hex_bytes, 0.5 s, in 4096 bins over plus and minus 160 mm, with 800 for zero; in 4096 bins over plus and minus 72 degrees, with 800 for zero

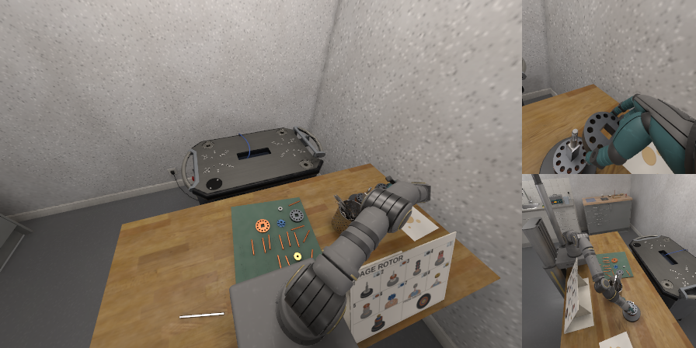R 579 640 536, -28 88 39, 80 -1 60, 42, tips 13 3 104, 12 78 106, 5 38 53. Base. Camera 817, 0 71 71, 100 0 0

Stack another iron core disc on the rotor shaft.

98F78A9487FD78A824AA9800800800800800800800800800800800800
